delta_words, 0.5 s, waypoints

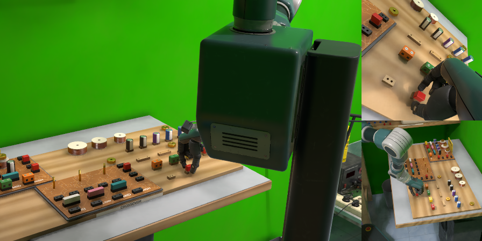R 52 672 1384, 0 100 0, -61 -1 79, 11, tips 15 29 124, 16 65 125, 7 44 74, -10 40 66, -22 39 60. Base. Camera 705, 2 36 93, 100 -4 0

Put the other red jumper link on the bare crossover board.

R right 0 close 11t500509500i500493500m500500499r500500500l500500499 B500500500
